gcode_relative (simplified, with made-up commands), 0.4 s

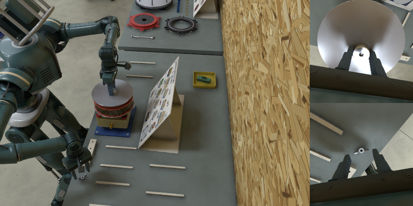R 340 -383 866, 0 0 -100, -71 -71 0, 52. L 412 -16 1032, 0 0 -100, 2 -100 0, 38. Base. Camera 769 -1126 2019, -10 72 -68, 99 12 -1

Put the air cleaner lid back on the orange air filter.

T2 G91 G1 X0.1 Y0.0 Z-10.4 A0.0 B0.0 C0.0 S0.4
